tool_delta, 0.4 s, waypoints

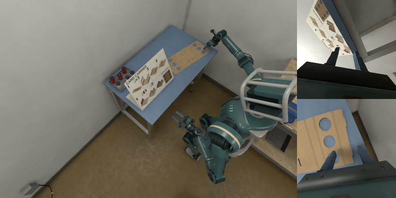R 555 1090 1072, -21 94 28, 81 0 59, 66. L 197 1125 387, -74 -1 68, -46 74 -49, 45. Base. Camera 1975, -1 90 43, 100 2 0

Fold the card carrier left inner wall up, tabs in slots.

R481492517500500498477 L500500500500500500500 B500500500
